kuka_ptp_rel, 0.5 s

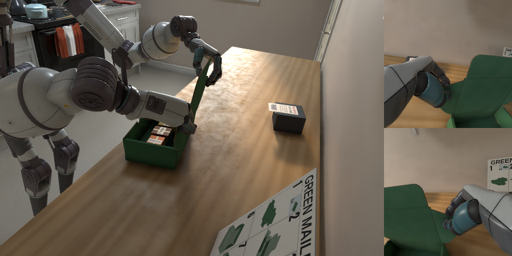R joints 52 30 -17 83 65 -64 25, 847 -206 1048, 1 68 -73, 100 2 3, 0, tips 22 49 152, 29 68 154, 6 66 154. L joints 43 23 -16 102 39 -67 50, 797 119 1047, 16 -67 -73, -98 -21 -3, 0, tips 22 -54 150, 29 -73 153, 6 -71 154. Torso joints 537. Base. Camera 1087 -780 1416, -29 80 -52, 92 38 7

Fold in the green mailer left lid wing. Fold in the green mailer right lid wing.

R: PTP_REL {A1 0.36, A2 -0.24, A3 -0.34, A4 -0.25, A5 -1.88, A6 0.08, A7 2.42}
L: PTP_REL {A1 2.44, A2 -0.21, A3 -0.53, A4 -3.97, A5 2.97, A6 0.15, A7 -3.03}
